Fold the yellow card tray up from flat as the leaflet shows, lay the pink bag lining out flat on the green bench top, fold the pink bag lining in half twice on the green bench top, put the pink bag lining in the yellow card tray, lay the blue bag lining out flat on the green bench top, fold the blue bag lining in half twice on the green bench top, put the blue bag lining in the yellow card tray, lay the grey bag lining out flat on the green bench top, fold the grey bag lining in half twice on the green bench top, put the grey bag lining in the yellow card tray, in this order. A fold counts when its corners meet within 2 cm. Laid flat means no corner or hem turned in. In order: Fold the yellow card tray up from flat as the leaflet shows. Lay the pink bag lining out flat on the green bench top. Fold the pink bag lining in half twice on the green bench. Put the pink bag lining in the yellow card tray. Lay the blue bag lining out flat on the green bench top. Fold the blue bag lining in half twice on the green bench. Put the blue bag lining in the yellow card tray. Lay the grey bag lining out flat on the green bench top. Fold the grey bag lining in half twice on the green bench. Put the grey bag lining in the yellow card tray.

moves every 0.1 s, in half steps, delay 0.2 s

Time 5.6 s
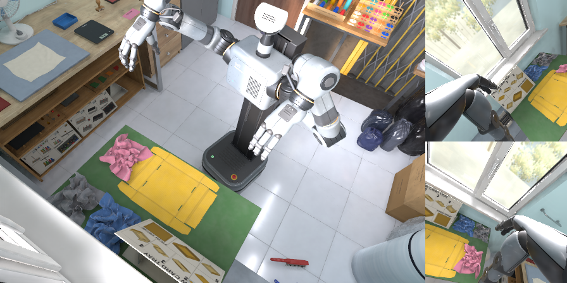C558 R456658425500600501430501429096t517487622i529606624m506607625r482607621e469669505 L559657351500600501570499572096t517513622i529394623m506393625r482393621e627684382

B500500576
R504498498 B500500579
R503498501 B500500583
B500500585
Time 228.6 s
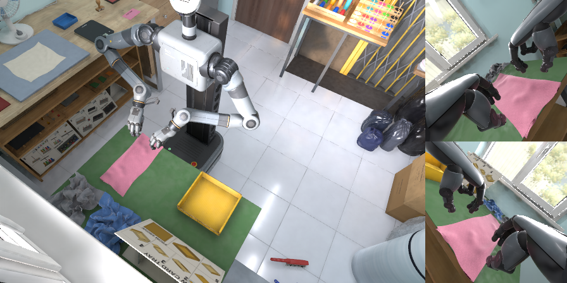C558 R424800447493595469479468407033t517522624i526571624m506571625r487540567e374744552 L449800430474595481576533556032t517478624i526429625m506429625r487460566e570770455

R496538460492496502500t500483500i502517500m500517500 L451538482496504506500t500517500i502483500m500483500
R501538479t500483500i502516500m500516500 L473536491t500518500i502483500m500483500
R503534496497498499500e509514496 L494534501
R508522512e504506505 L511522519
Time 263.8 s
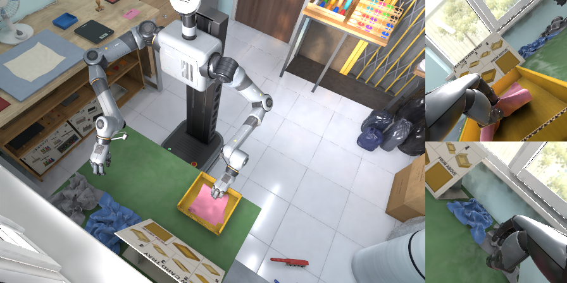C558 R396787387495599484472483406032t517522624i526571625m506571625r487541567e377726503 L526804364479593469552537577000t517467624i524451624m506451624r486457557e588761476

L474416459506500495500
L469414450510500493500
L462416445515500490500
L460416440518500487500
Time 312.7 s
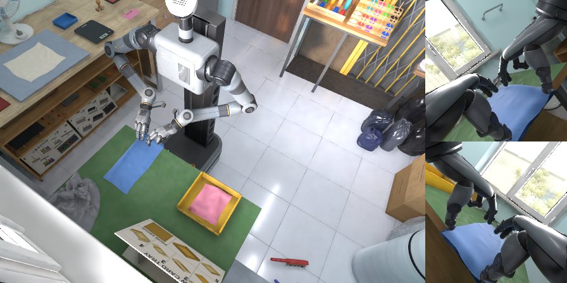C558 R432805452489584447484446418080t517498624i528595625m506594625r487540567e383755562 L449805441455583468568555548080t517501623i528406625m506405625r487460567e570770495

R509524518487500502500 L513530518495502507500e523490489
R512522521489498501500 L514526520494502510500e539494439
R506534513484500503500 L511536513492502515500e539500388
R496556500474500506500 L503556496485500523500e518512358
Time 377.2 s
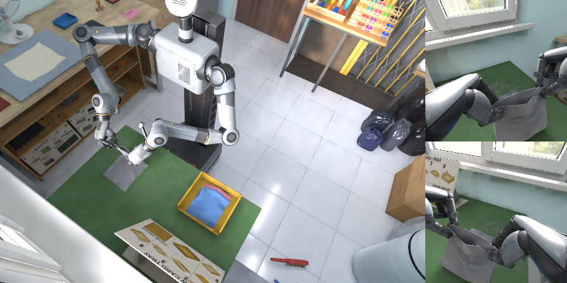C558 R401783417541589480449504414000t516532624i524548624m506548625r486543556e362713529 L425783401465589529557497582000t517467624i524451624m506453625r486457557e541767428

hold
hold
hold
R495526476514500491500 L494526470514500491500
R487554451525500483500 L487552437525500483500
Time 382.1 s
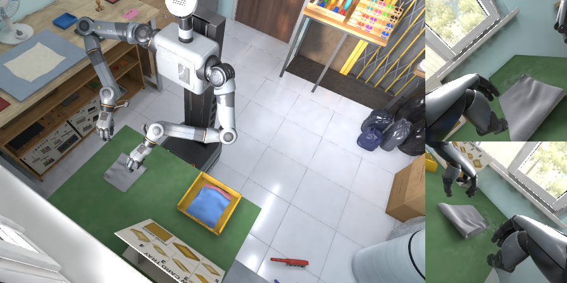C558 R390794437497598480481480404026t517526623i525568625m506568625r487541567e363712545 L422798398484596478559528576063t517493624i527413625m506413625r487460567e532772433

L451542491495492504500
L478550495e480502505
L495550498
L516536519
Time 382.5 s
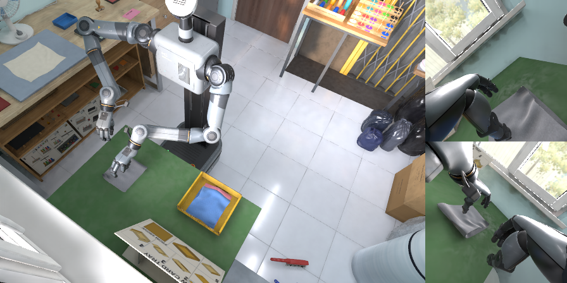C558 R390794437497598480481479404026t517526623i525568625m506568625r487541567e363712545 L408806395482594472552533579079t517501623i528406625m506406625r487460567e519773435

L535516550498500501500
L548510570498500501500
L550510576498500501500t500505500e552518528
Re500494496 L549508574t500507500e549514527
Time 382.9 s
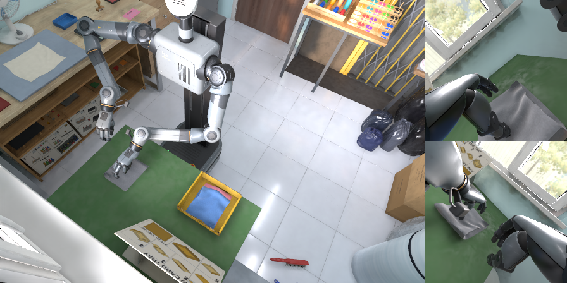C558 R390793437497598480481479404026t517526623i525568625m506568625r487541567e363712545 L412810402481594471551535578074t517496624i528406625m506406625r487460567e526776440

L549510574498498501500t500509499e548512530
L549510574t501510499
L551510573t501511498
L549510574497500499500t501512498
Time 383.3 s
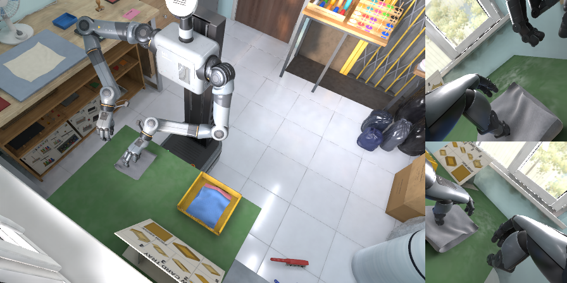C558 R390793437497598480481479404026t517526623i525568625m506568625r487541567e363711545 L422810417480593469551536578073t516495625i528406625m506406625r487460567e535779445

L549510574t501513498e544504530
L537486553496500502500t501513498
L519454526495500503500
L524450535485500510500t500504499
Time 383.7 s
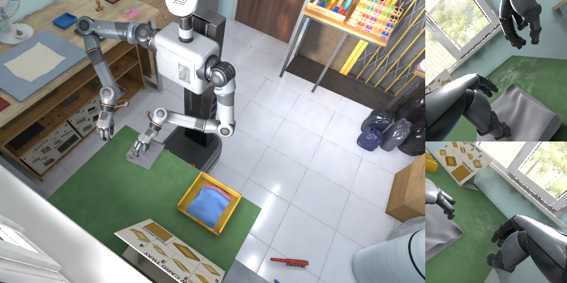C558 R390793437497598480481479404026t517526623i525568625m506568625r487541567e363711545 L432810432480593469551537578077t517500624i528406625m506406625r487460567e543780451

L544474568474500515500t499495501e543494519
L549508574475500517500t499493501e543494519
L534534552480500514500t499494501e528496511
L523550533483500511500
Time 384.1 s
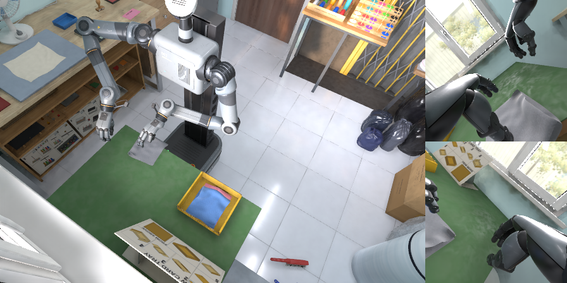C558 R390794437497598480481480404026t517526623i525568625m506568625r487541567e363711545 L438802442473586457547551572084t517506623i528405625m506405625r487460567e550779455

L518552527485500510500t500498500
L511558517479500512500
L501568502475500517500
L487554477480500514500
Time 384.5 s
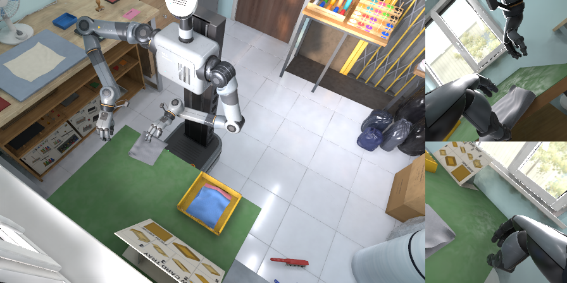C558 R390794437497598480481480404026t517526623i525568625m506568625r487541567e363711545 L443812449465577446542564564080t517501624i528405625m506405625r487460567e552779457

L472526456
L474494459
L489472481
L499470498e503494488
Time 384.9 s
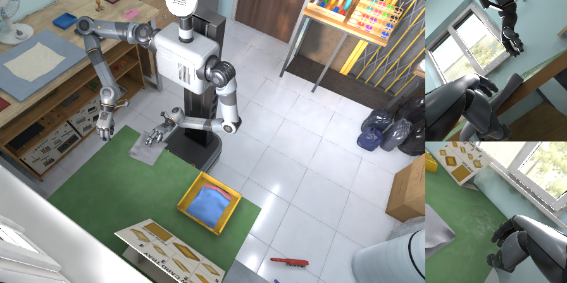C558 R390793437497598480481479404026t517526623i525568625m506568625r487541567e363711545 L439820443460567437536574556079t517501623i528405625m506405625r487460567e547780454

L503484501e500496491
hold
hold
L503500505498498501500m500501500
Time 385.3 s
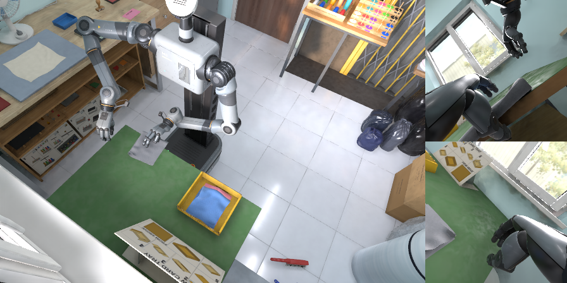C558 R390793437497598480481479404026t517526623i525568625m506568625r487541567e363711545 L439816442460567438536574557080t517502623i528405625m506405625r487460567e547780453

L505498511498496501500i499506500m500506500
L508498512500496500500i499511500m500512500
L508498512500496500500i499511500m500512500
L506498513500496500500i499510500m500512500
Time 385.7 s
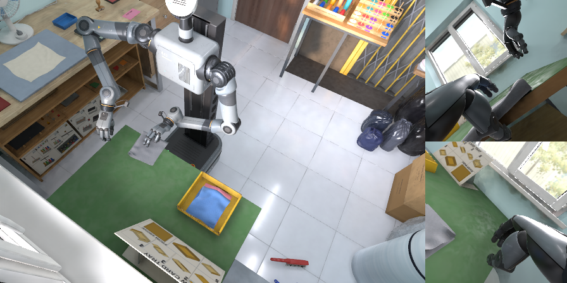C558 R390793437497598480481479404026t517526623i525568625m506568625r487541567e363711545 L439815444461567437535575557076t517501623i528408625m506409625r487460567e547780454

L507498514500496500500i499511500m500512500
L507498514500496500500t500499500i499511499m500513499
L508498512500494500500i499512499m500513499
Li499513500m500513500
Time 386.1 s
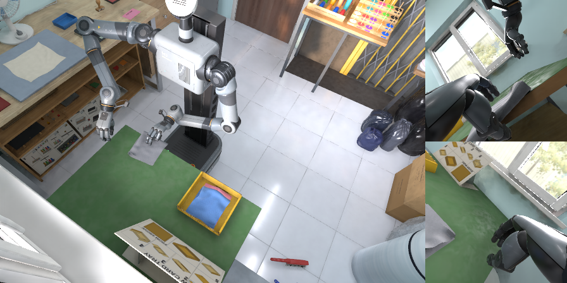C558 R390794437497598480481479404026t517526623i525568625m506568625r487541567e363711545 L441815446463567436534574558061t517501623i526422625m506424625r487460567e547781457

L501500502i499511500m500510500
Li499509500m500505500
Lm500503500
Lt500492500i500501499m500502499r500500499
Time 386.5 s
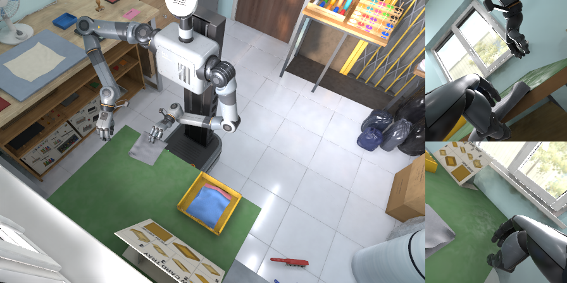C558 R390793437497598480481479404026t517526623i525568625m506568625r487541567e363711545 L442815448464567435532574558046t517500623i525437625m506439625r487460567e547781458

Lt500496500i500501500m500501500r500501500
Lt500492500r500501500
Lt500490500r500500501
Lt500485500r500499500
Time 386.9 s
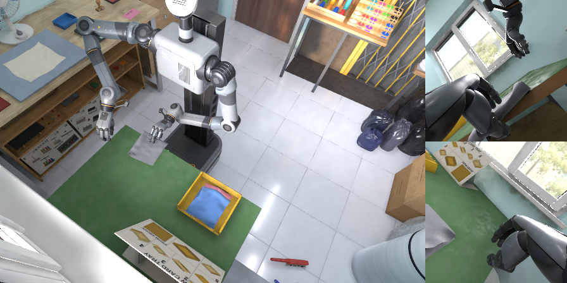C558 R390793437497598480481479404026t517526623i525568625m506568625r487541567e363711545 L442815448464567435532574558039t517495623i525440624m506441624r487460567e547781458

Lt500484500
Lt500484500
Lt500486500
Lt500494500i500503500m500503500
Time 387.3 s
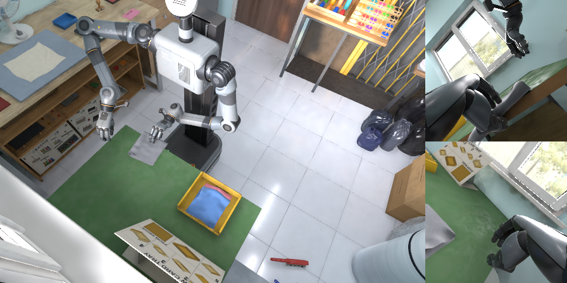C558 R390793437497598480481479404026t517526623i525568625m506568625r487541567e363711545 L442815448464567435532574558023t517480624i525440624m506440624r487460567e547781458

Lt500495500i500504500m500505500
Lt500495500i500505500
Li500505500m500505500
Lt500499500i500505500m500505500
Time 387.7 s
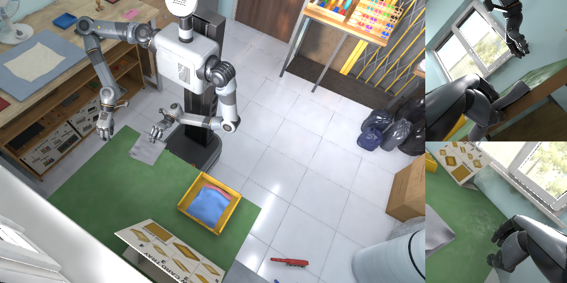C558 R390793437497598480481479404026t517526623i525568625m506568625r487541567e363711545 L442815448464567435532574558010t517470624i524444625m506444625r487459567e547781458

Li499506500m500506500
Li499506499m500506499
Lt500493498i500503498m500503498
Lt500488497i500504498m500504497r500500498
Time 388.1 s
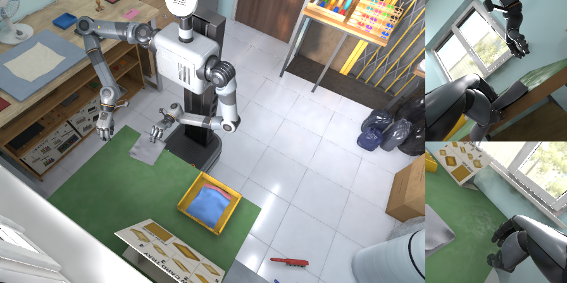C558 R390793437497598480481479404026t517526623i525568625m506568625r487541567e363711545 L442815448464567435532574558006t517470624i524448625m506448626r487459567e547781458

Lr500500497
hold
Lr500500498
Lt501492498
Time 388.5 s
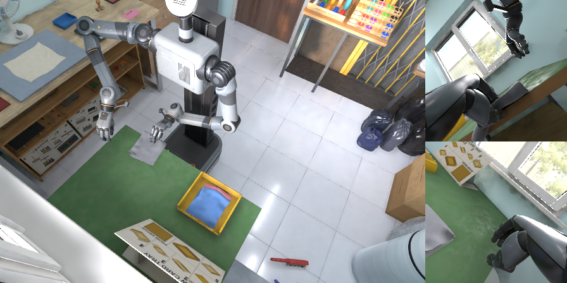C558 R390793437497598480481479404026t517526623i525568625m506568625r487541567e363711545 L442815448464567435532574558002t517467623i524449624m506449624r487459565e547781458

L498496496502500499500r500500499
L495470489508500494500
L489442478517500489500
L484422459524502486500
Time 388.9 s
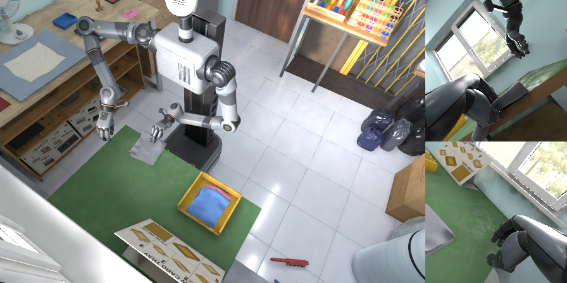C558 R390793437497598480481479404026t517526623i525568625m506568625r487541567e363711545 L442814448465568436533573559001t517467623i524449624m506449624r487459563e548781458

L481412443528502484500t501491498r500500499e498496481
L479406434530502483500t501490498i500504499m500503499e480498477
L478408433530502483500t501489497m500504498r500499498e463502478
L479410430530502483500t501488497i500506498m500505498e447504477
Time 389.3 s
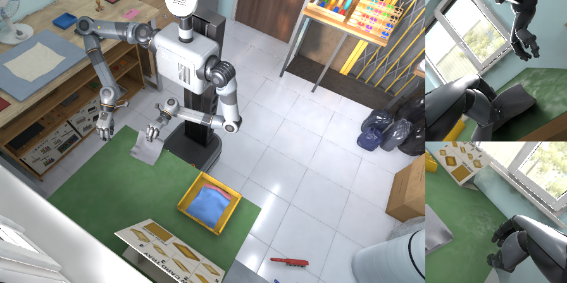C558 R390793437497598480481479404026t517526623i525568625m506568625r487541567e363711545 L438795436474584452542554573001t517466624i524449625m506450624r487459562e547780455

L483414428528502484500t501487496i499507497m500506497e435504472
L494422423526502485500t501485495r500500499e439496465
L507432414523504487500t502484495i499508497m500507497r500500498
L524448408515504490500t502483495
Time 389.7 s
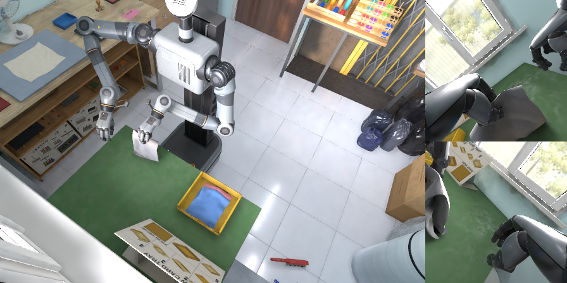C558 R390794437497598480481479404026t517526623i525568625m506568625r487541567e363711545 L434779423482594470548535581000t517466624i524449625m506450624r487458561e535780448

L539466406510502493500t502482494i499509497m500508496
L548476403506502495500t502481494i499510497m500508496r500499499
L551480404505502497500t502479493i499511496m500509496r500499499
L553484403505502497500t502478492m500509495r500499498
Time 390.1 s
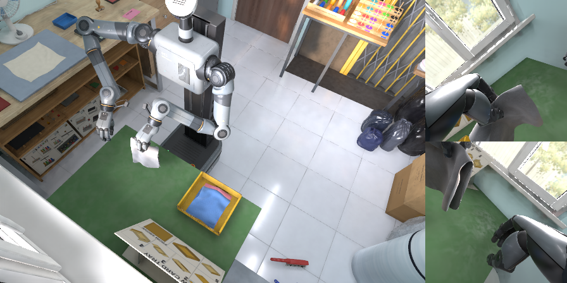C558 R390794437497598480481479404026t517526623i525568625m506568625r487541567e363711545 L440770404489598481552522583000t517466624i524449625m506450624r487458559e534777442

L551486404505502496500t503476492i499511496m500510495
L551484404503502496500
L551484404503502496500m500510495e521474465
L553482403505502496500
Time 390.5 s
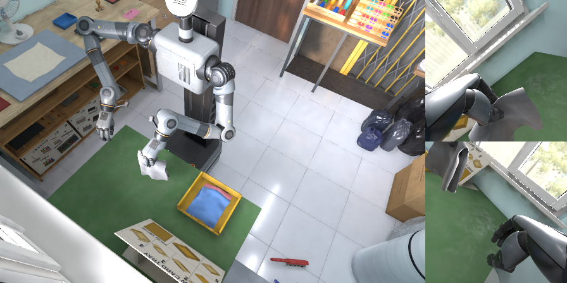C558 R390793437497598480481479404026t517526623i525568625m506568625r487541567e363711545 L452767383491599486554517582000t517467624i524450625m506451625r486457557e539773436

L551482404505502497500i499512495
L551484404504502498500
L552486406503502496500
L555488407503502496500
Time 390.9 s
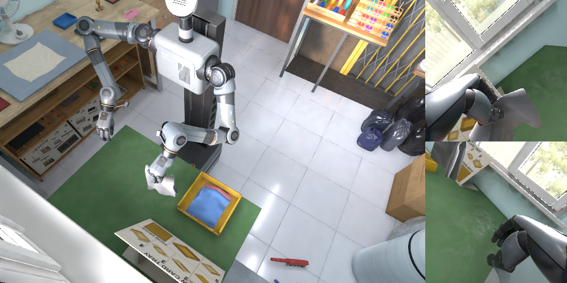C558 R390793437497598480481479404026t517526623i525568625m506568625r487541567e363711545 L464763359493599490556512582000t517467624i524450625m506451625r486457557e542767428

L560490409505502497500
L566496412
L570502415501500497500
L572506418501500497500
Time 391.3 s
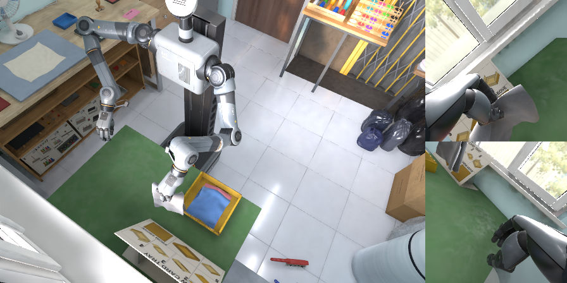C558 R390793437497598480481479404026t517526623i525568625m506568625r487541567e363711545 L475761342495600494558508581000t517467624i524450625m506451625r486457557e543760421

L571508421502500499500
L569514431502500499500
L559526447
L538546473496500500500
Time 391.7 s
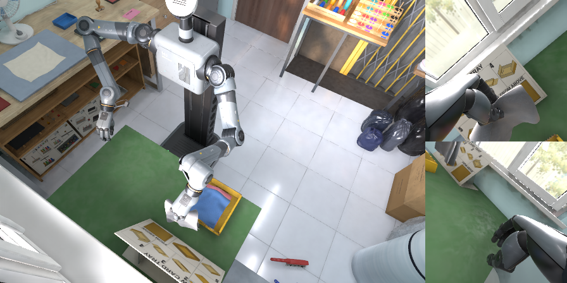C558 R390793437497598480481479404026t517526623i525568625m506568625r487541567e363711545 L490763324497600496558505581000t517467624i524450625m506451625r486457557e545753416

L522560496493498504500
L522560523490498507500
L527548542486500509500
L535536559485500510500
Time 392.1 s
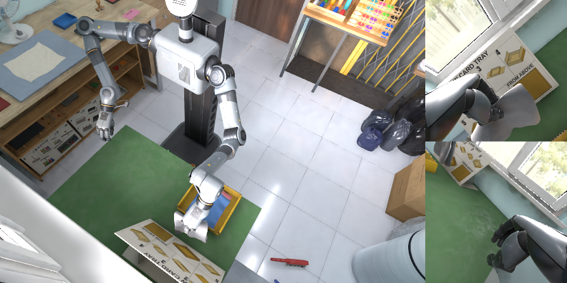C558 R390794437497598480481480404026t517526623i525568625m506568625r487541567e363711545 L498774320495600493558508581000t517467624i524450625m506451625r486457557e549758421

L540526565485500510500
L543524566485500510500
L540524565484502512500
L540524565484502512500
